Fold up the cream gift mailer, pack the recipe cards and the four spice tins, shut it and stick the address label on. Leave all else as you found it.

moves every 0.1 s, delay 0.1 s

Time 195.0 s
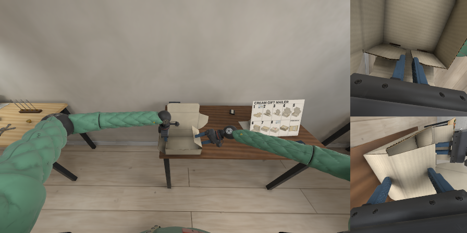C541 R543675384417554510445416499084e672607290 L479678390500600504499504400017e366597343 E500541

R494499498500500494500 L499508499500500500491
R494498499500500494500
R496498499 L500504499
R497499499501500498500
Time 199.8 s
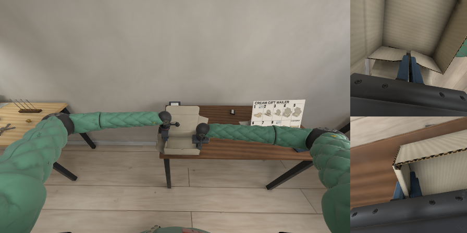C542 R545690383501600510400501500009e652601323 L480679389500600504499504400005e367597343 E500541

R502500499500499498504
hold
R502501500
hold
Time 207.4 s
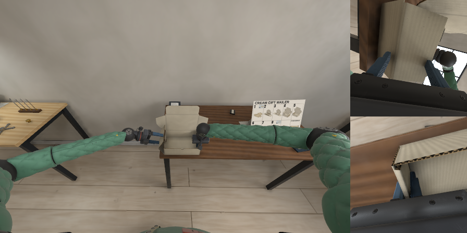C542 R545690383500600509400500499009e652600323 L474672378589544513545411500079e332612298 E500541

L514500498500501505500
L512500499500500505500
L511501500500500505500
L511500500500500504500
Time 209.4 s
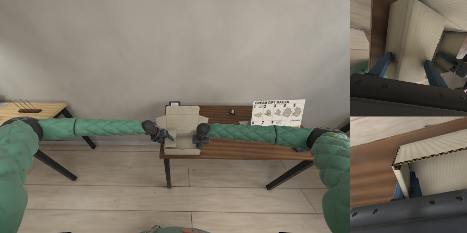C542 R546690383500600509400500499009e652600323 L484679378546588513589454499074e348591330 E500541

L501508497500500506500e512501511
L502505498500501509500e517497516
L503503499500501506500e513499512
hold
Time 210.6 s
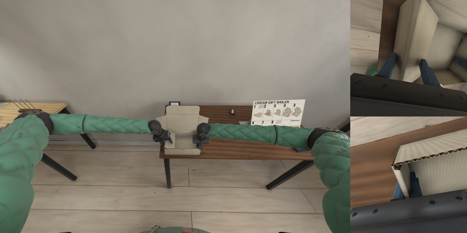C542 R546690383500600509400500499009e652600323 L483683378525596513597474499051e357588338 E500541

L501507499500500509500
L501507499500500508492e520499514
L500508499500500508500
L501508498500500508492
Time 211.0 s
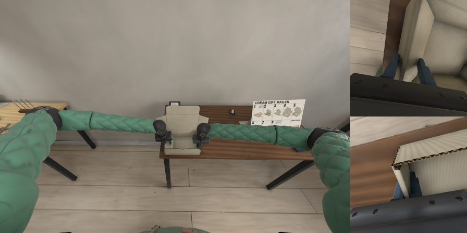C542 R546691383500600509400500499009e652600323 L482685378510599513599490499040e364586344 E500541

L500508498500500506500
L500508498500500505491
L499507498500500504500
L501507497500501503493
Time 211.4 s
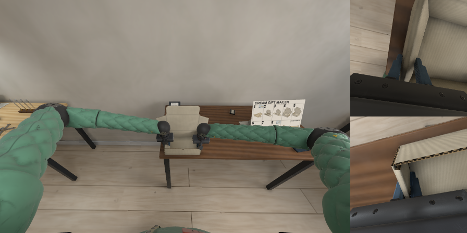C542 R546691383500600509400500499009e652600323 L480687379498599514600502499027e368586347 E500541

L499507498500501502500
L500507498500500501491
L499507497500500501500
L500506497499501501495
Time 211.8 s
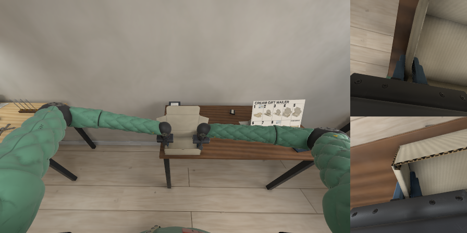C542 R546691383500600509400500499009e652600322 L479689379494599514600506499015e369586347 E500541

L499505497
L499505498500500501494
L499504498
L500504498
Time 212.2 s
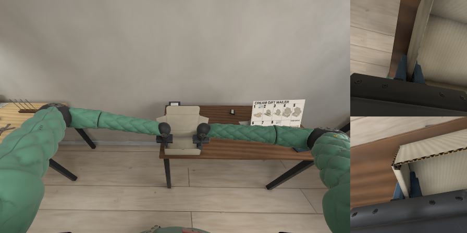C542 R546691383500600509400500499009e652600323 L478689379495599514600505499009e368587347 E500541

hold
L500504498500500502497
hold
L500505498
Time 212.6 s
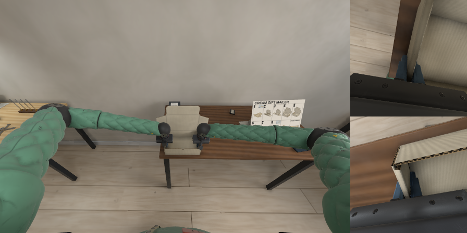C542 R546691383500600509400500499009e652600323 L478690379495599514600505499009e368587347 E500541

L500506498
hold
hold
R497497498501500500515 L500503498500500502515
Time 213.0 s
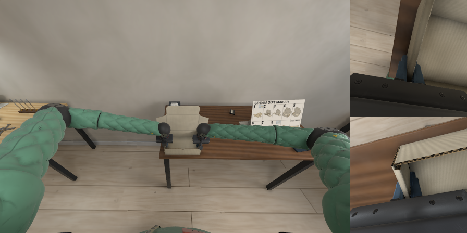C542 R546691383500600509400500499009e652600323 L478690379495599514600505499009e368587347 E500541

R499495498 L500501498
R500494499 L499500498
hold
hold
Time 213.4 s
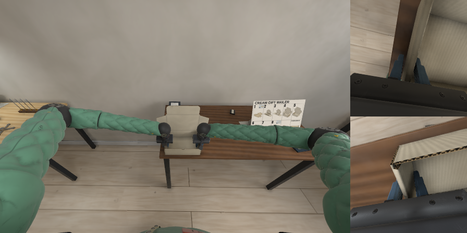C542 R546689383500600510400500499024e653599322 L478690378494599514600506499024e368587346 E500541

R500498498500500500500
hold
hold
hold
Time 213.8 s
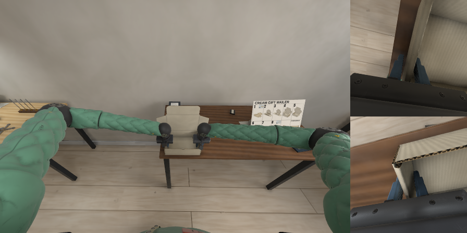C542 R546689382500600510400500499024e653599322 L478690378494599514600507499024e369587347 E500541

hold
L499499499500501500497
hold
L499499499500500500500
L499499499500500500497
hold
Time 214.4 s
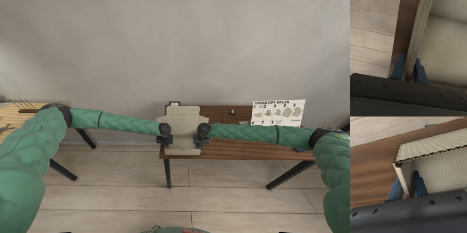C542 R546689382500600510400500499024e653599322 L478690378494599514600507498018e369587347 E500541

L499498499500500500497
hold
L499499499500500500497
hold
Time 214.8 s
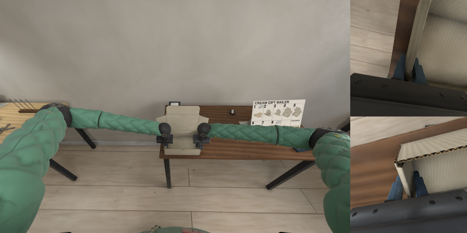C542 R546689382500600510400500499024e653599322 L478690378494599514600506498013e368587347 E500541

L499499499500500500497
hold
L499499499500500501497
hold
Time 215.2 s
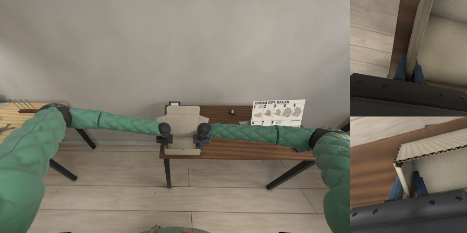C542 R546689382500600510400500499024e653599322 L478690378495599514600506498010e368587347 E500541

hold
R499499500501500500500
R499498503504500500500
R500496507507500500500
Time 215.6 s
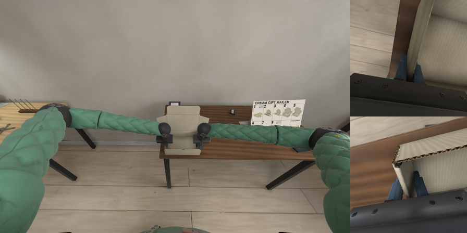C542 R546689383499599511400500499024e653600321 L478690378495599514600506498009e368587347 E500541

R500494511511500500500
R500493514514500500500
R499494515515500500500
R499494515515500499500
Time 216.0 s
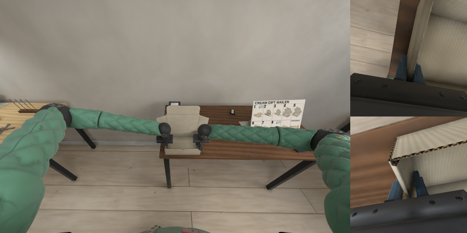C542 R546687388499596527400499499024e654601320 L478690378494599514600506499009e368587347 E500541

R499494515515500499500e498504501
R499493515515500500497
R500494512511500500500
R500496507507500500500
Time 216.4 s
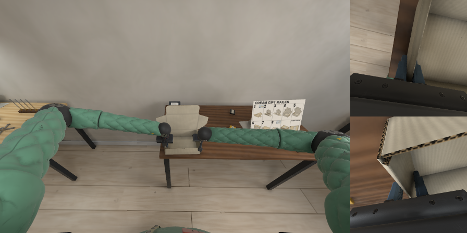C542 R546684394499588547400500499024e655602318 L478689378494599514600506499010e368587347 E500541

R500497503504500500497
hold
R500499499501500499497
hold
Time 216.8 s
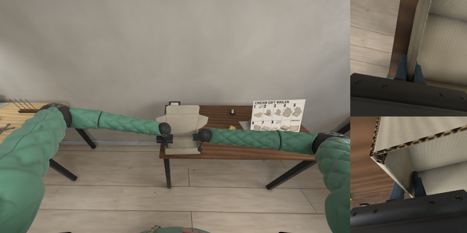C542 R546684395499586551400500499016e655603318 L478689378494599514600506499010e368587347 E500541

R500499499500500500497
hold
R501499499500500499497
hold
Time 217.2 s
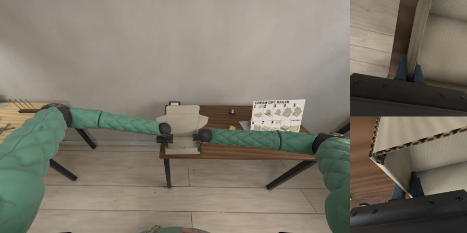C542 R546684395499586551400500498012e655603318 L479689378494599514600506499010e368587347 E500541

R500498500500501499497
hold
hold
hold
